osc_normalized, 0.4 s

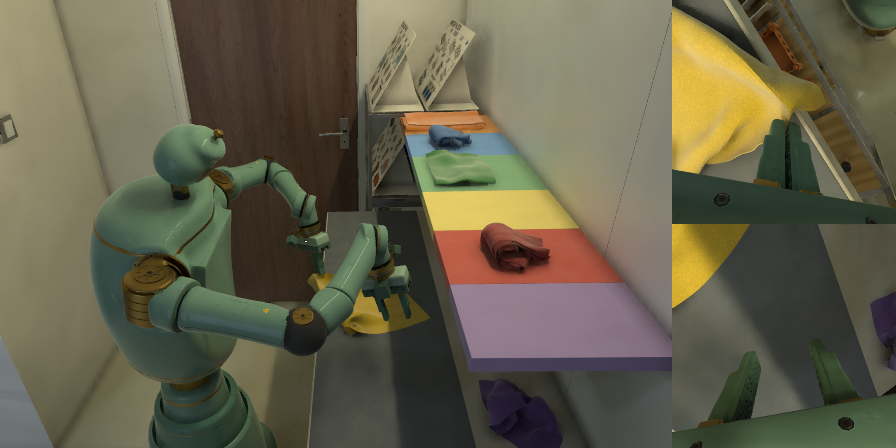R 577 -72 987, 30 -8 -95, 92 -24 31, 45. L 371 234 907, 20 -23 -95, -64 71 -30, 2. Base. Camera 479 -1016 1767, -4 87 -49, 100 3 -3

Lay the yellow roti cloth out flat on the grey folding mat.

[0.025, -0.025, -0.085, -0.003, 0.094, 0.180, 0.18, 0.005, 0.026, 0.178, -0.029, -0.013, 0.137, 0.35, 0.000, 0.000, 0.000]
